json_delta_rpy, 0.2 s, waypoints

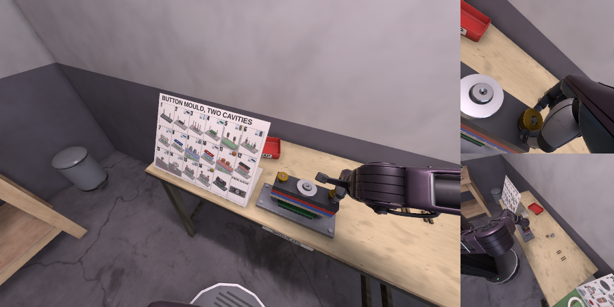R 461 -126 150, 0 -1 -100, 99 -14 0, 16, tips 14 19 104, 13 58 105, 6 37 53, -8 35 48, -18 35 43. Base. Camera 124 32 558, 63 30 -72, 43 -90 0

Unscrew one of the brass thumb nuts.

{"arm": {"position": {"x": -1.0, "y": 0.2, "z": 0.5}, "rotation": {"roll": 0.1, "pitch": 0.0, "yaw": 17.5}, "grip": 0.01, "thumb": {"thumb_x": 0.2, "thumb_y": 11.5, "thumb_z": -2.6}, "index": {"index_x": 1.9, "index_y": -12.6, "index_z": -3.3}, "middle": {"middle_x": 0.0, "middle_y": -0.5, "middle_z": 0.2}, "ring": {"ring_x": 0.0, "ring_y": 0.1, "ring_z": -0.2}, "little": {"little_x": 0.2, "little_y": 0.1, "little_z": 0.1}}, "base": {"forward": -0.2, "left": -0.1, "turn_left": 0.0}}
